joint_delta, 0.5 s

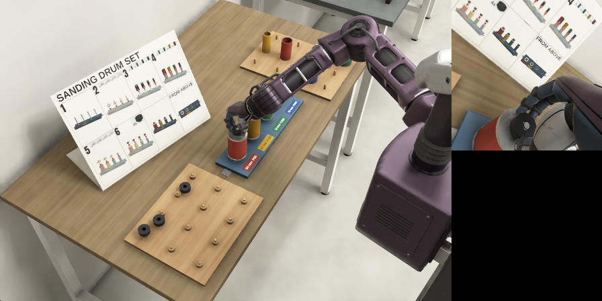R joints 101 27 -121 101 53 -61 98, 560 -67 116, 0 0 -100, 99 -12 0, 22, tips 6 22 104, 21 55 105, 5 58 105, -9 35 47, -18 35 43. Torso joints 731. Base. Camera -70 662 1107, 45 -49 -74, -74 -67 0

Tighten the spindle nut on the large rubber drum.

R508496489499505504507524t504486500i500513500m500510500r500500504l500499501 B500500500
